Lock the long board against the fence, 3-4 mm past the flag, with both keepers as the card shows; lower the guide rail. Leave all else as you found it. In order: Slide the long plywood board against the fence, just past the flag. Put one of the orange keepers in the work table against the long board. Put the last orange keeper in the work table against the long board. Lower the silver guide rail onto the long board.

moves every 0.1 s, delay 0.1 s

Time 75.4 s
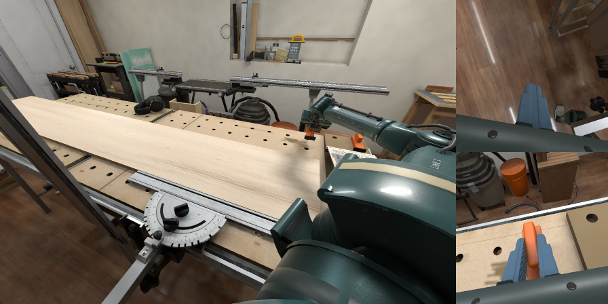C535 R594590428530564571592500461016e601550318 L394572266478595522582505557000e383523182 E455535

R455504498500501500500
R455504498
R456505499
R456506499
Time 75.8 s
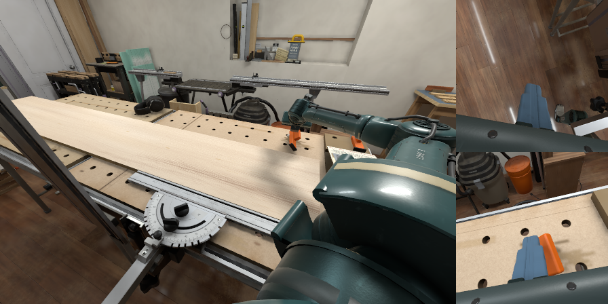C535 R575592427530564571592500461000e596547325 L394572266478595522582505557000e383523182 E455535

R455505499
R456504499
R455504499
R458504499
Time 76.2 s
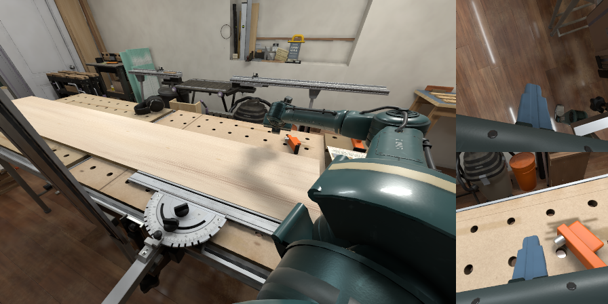C535 R556594427530564571592500461000e587545333 L394572266478595522582505557000e383523182 E455535

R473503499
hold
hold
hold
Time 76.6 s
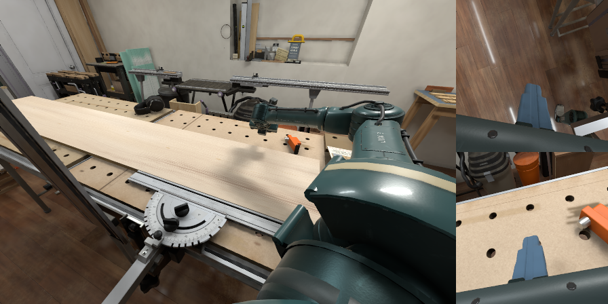C535 R547595427530564571592500461000e583544336 L394572266478595522582505557000e383523182 E455535

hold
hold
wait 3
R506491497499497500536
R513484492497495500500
